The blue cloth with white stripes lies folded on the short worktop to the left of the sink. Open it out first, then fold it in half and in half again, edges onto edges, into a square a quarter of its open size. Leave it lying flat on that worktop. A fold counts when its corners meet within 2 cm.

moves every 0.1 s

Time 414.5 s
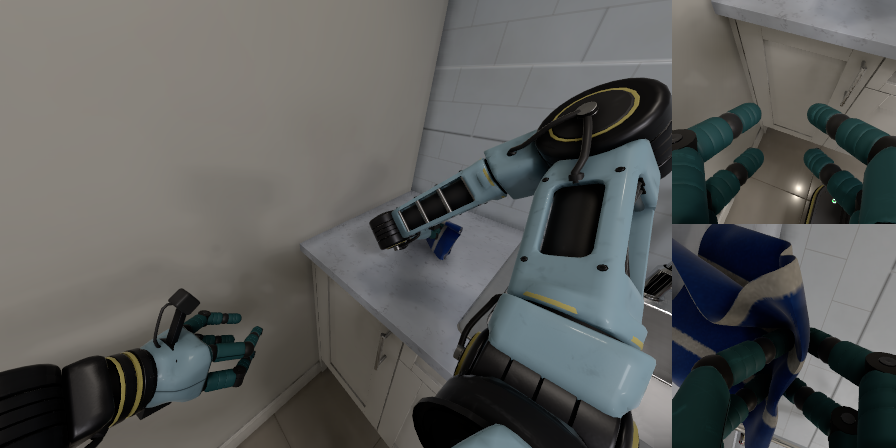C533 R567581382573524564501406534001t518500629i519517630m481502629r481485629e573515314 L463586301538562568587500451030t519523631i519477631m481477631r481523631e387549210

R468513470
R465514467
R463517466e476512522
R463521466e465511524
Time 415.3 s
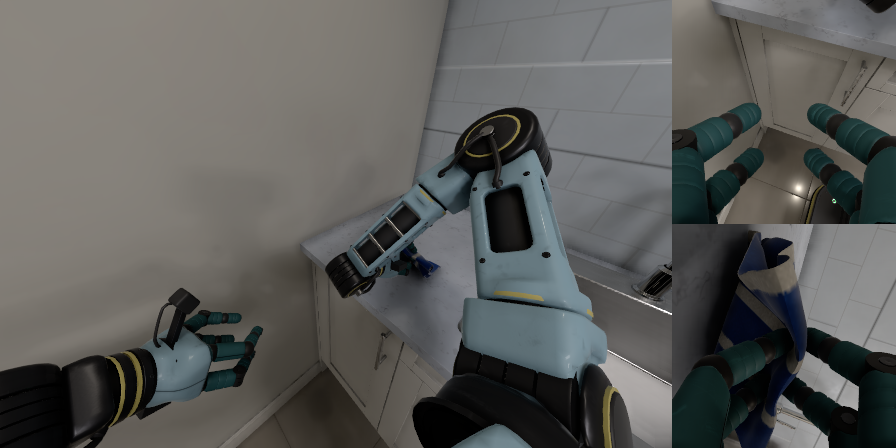C533 R545595362572526564502407536001t518500629i519517630m481502629r481485629e556523328 L463586301538562568587500451030t519523631i519477631m481477631r481523631e387549210

R480527480490500512500
R486522485488500514500
R490518490487500514500
R495511494490500511500
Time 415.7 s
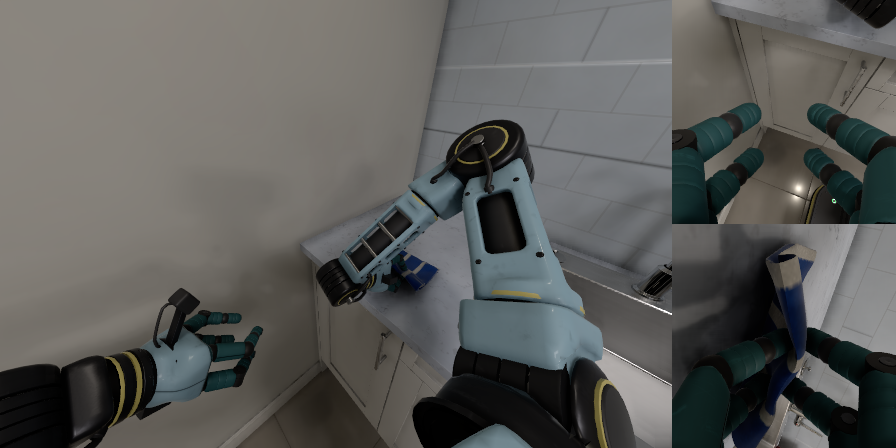C533 R539603357568543560515413546001t518500629i519517630m481502629r481485629e557527330 L463586300538562568587500451030t519523631i519477631m481477631r481523631e387549210

hold
hold
hold
hold
hold
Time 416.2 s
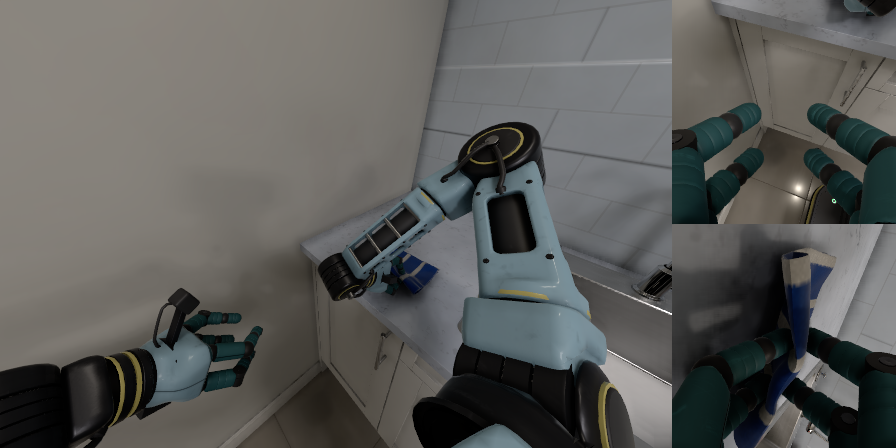C533 R538605356565550557519416551001t518500629i519517630m481502629r481485629e560527329 L463586300539562568587500451030t519523631i519477631m481477631r481523631e387549210

hold
hold
R500498499t500503499m500493497r500507498
R500497499t500496500i500497499m500501499r500503499
Rt500486502i500500501m500512501r500499501
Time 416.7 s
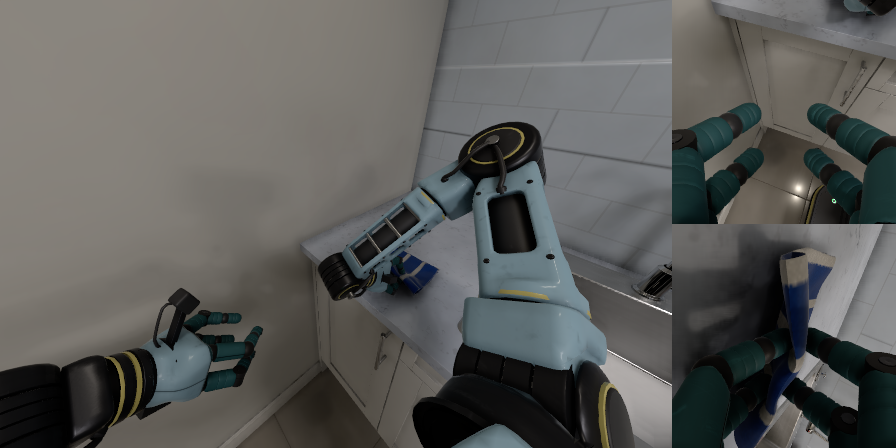C533 R538605356565550557520416551001t518499629i519517630m481502629r481485630e560527329 L463586300539562568587500451030t519523631i519477631m481477631r481523631e387549210

R499498498t500482502i500502502m500517502r500496502
R493498492m500515502
R485498485i500502501r500497501
R479497480m500503500
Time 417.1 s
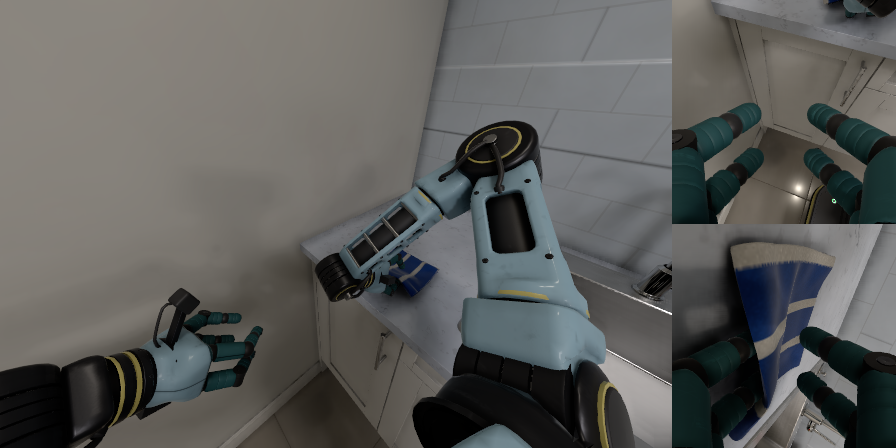C533 R536604355565550557520416551021t518482631i519518631m481518631r481482631e558527329 L463586300538562568587500451030t519523631i519477631m481477631r481523631e387549210

R476493478499500501500t500495500i500505500m500505500r500495500
R476479478495500506500
R478463479490500511500t500495500i500505500m500505500r500495500e519481484
R483449483486500516500t500494500i500507500m500506500r500494500e538474472
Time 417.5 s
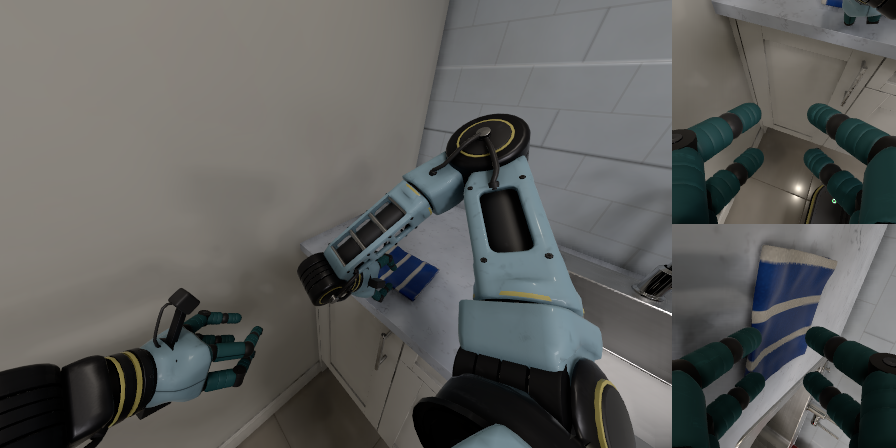C533 R529599348562555555523419554030t518477631i519523631m481523631r481477631e556524328 L463586300539562568587500451030t519523631i519477631m481477631r481523631e387549209

R489442488484500518500i500505500e545471463
R493441492484500519500t500492500i500509500m500509500r500491500e547476460
R496445495485500518500e542483463
R498461497489500513500e528491474
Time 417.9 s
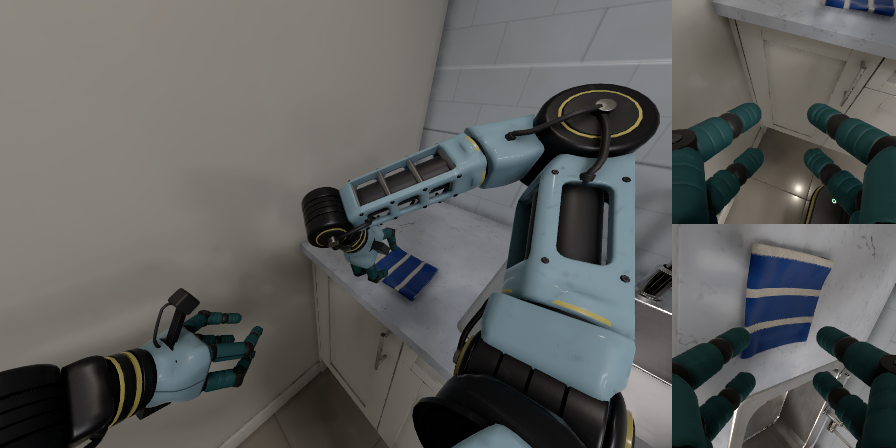C533 R525581345549576543538437567046t518469631i519531632m481531631r481469631e571516316 L463586301539562568587500451030t519523631i519477631m481477631r481523631e387549210

R499478499
hold
hold
hold
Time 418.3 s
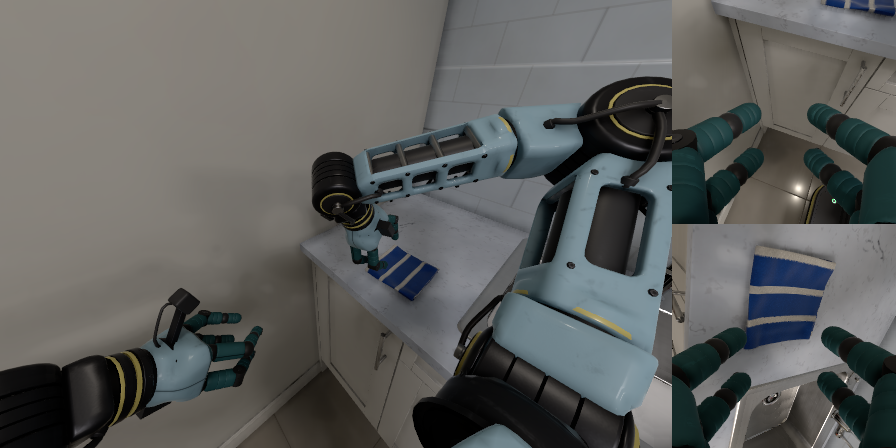C533 R525576344544581539542443571050t518467631i519533631m481533631r481467631e574515313 L463586301539562568587500451030t519523631i519477631m481477631r481523631e387549210

hold
hold
hold
hold
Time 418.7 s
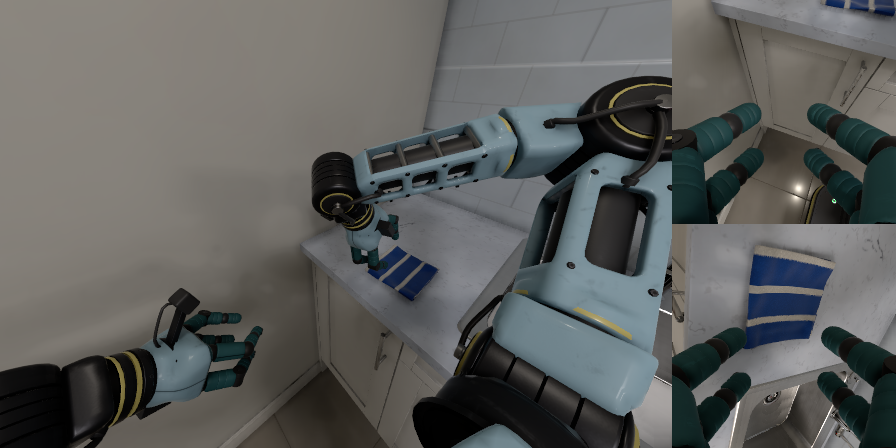C533 R525576344544581539542443571050t518467631i519533631m481533631r481467631e574515313 L463586301538562568587500451030t519523631i519477631m481477631r481523631e387549210

hold
hold
hold
